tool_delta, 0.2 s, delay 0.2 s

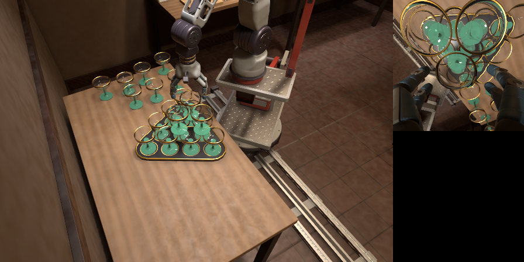R -45 701 828, 0 100 0, -100 0 5, 103, tips 19 -60 147, 18 59 147, -18 59 147, -18 -60 147. Base. Camera 927, -2 75 67, 100 2 0

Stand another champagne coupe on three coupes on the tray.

R460534490500500526501t500499500i500500500m500500500r500500500 B500500500
